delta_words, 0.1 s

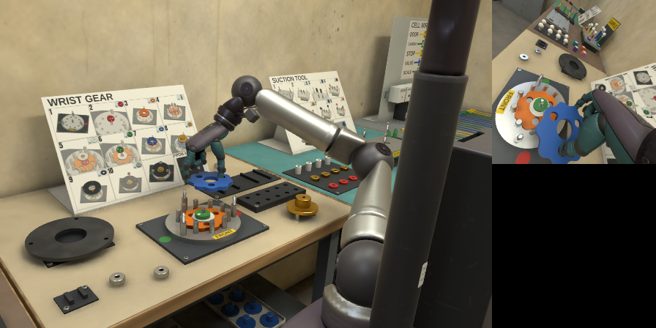R -87 388 961, 0 100 -3, -92 -1 -38, 49, tips 15 2 124, 15 87 126, 6 45 63, -10 43 56, -22 42 51. Base. Camera 1338, 2 34 94, 100 -5 0

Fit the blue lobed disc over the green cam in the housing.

R left 9 down 5 near 60 tipnear 1 ccw 5 close 15t502531498i502473497m500500500r500499500l501499500 B500500500
